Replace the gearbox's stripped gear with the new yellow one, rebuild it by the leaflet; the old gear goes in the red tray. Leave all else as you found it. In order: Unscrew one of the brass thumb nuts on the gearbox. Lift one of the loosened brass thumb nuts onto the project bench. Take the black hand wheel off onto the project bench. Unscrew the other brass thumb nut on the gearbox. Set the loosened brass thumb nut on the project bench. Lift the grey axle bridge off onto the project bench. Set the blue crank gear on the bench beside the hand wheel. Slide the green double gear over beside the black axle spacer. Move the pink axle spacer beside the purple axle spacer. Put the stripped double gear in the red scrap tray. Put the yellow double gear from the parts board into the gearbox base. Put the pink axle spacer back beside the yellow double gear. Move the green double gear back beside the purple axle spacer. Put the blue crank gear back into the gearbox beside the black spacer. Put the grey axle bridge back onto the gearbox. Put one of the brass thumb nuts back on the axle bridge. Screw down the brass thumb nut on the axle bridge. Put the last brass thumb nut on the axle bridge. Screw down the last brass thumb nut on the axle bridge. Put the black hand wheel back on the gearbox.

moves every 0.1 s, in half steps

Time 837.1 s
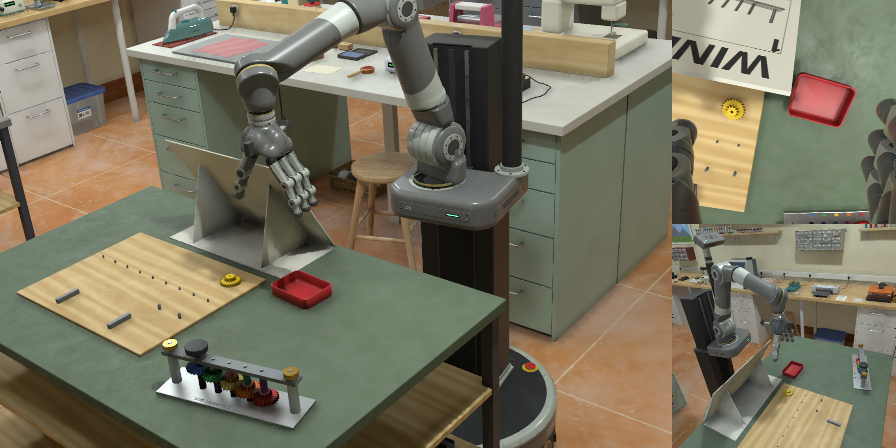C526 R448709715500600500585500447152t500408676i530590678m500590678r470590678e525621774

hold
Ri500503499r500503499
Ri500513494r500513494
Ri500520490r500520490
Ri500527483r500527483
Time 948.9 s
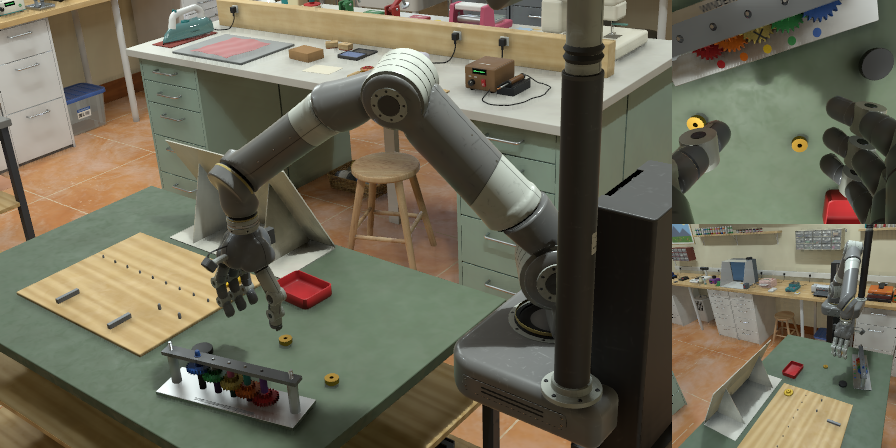C526 R442730627500600500439500579081t500440676i530543678m500545678r470546678e516612585

R469500438500588500500t500511500i500495500m500495500r500489500
R469500438500590500500t500510500i500495500m500495500r500495500e480514444
R468502440499590502500t500512500m500496500r500496500e480516442
R470504441499586502500t500512500
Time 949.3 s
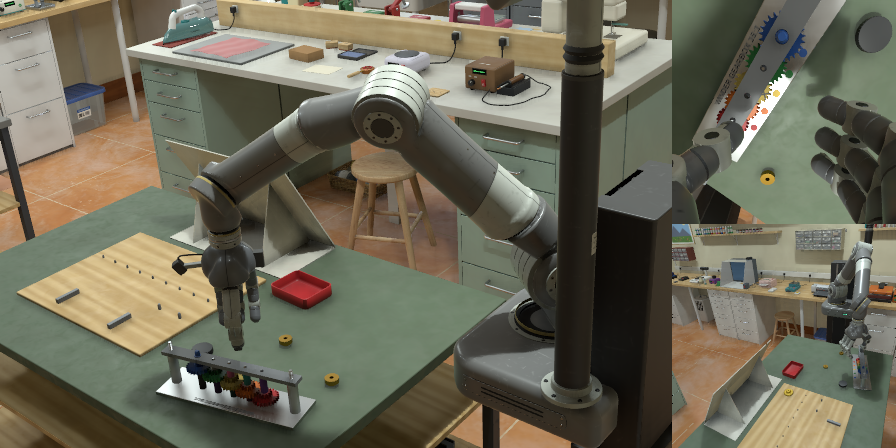C526 R435730613500600500503500600062t500453676i530538678m500538678r470538678e512614573

R474508442500584500500t500502500i500498500r500497500
R476516453500568500500t500512498i500492499m500492499r500492499
R485524471500542500500t500502500i500499500m500499500r500499500
R495522490500520500500t500513498i500495499m500495499r500495499
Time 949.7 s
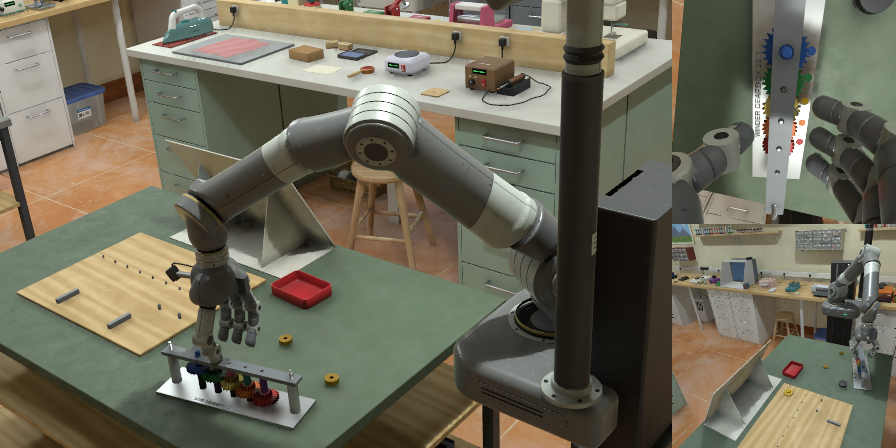C526 R431734605501600500545500589050t500461675i530533678m500534678r470534678e508619564

R501510498t500501500i500504500m500503500r500503500
R501502498
Rt500497501
hold
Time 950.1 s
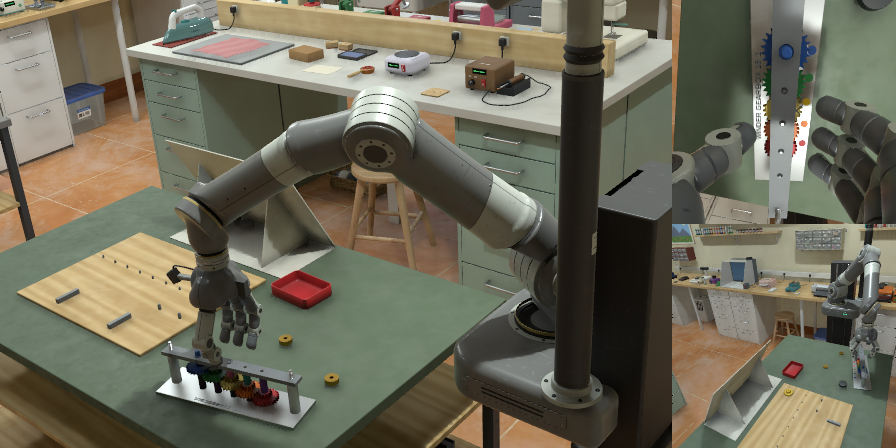C526 R431735604500600500546500589050t500462675i530536678m500536678r470536678e508620563

R500508500t500504500i500496500m500496500r500495500
R500522500t500504500r500495500
R500532500t500505500
R500534500t500504500i500496500m500496500r500495500
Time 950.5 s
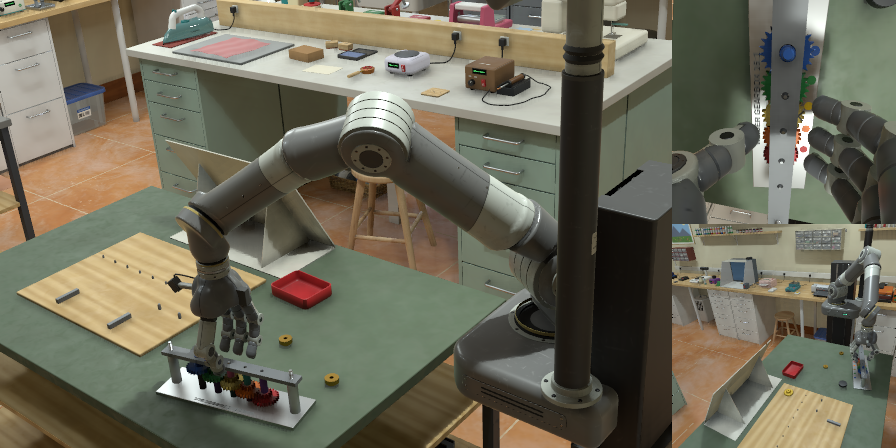C526 R430740604501600500546500589043t500466676i530532678m500532678r470531678e506621564

R500524500t500504500i500496500m500496500
Rt500504500i500496500m500496500r500496500
Rt500504500i500496500m500496500r500496500
Rt500504500i500496500m500496500r500496500
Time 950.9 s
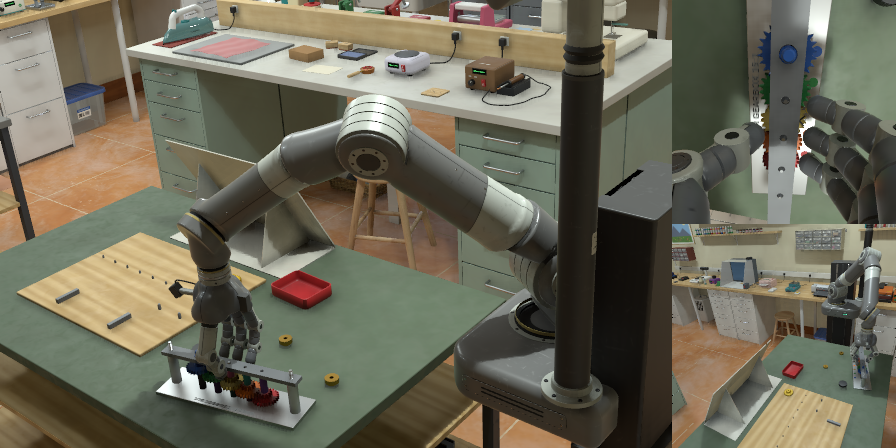C526 R431742604500600500546500589033t500470675i530528678m500527678r470526678e505622564

Rt500504500i500496500m500496500r500496500
Rt500504500i500496500m500496500r500496500
Rt500504500i500496500m500496500r500496500
Rt500504500i500496500m500496500r500496500
